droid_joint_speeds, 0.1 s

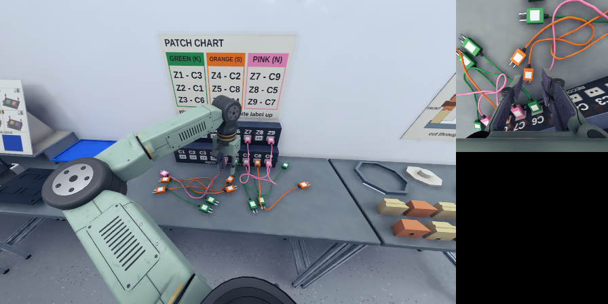R joints -77 102 77 109 74 97 157, 649 159 931, 0 0 -100, 20 98 0, 36. Torso joints 618. Base. Camera 238 26 1359, 75 23 -62, 30 -95 0

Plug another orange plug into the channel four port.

[0.08, -0.15, 0.16, 0.11, 0.19, -0.12, 0.15, 0.70, 0.000, 0.000, 0.000, 0.00]
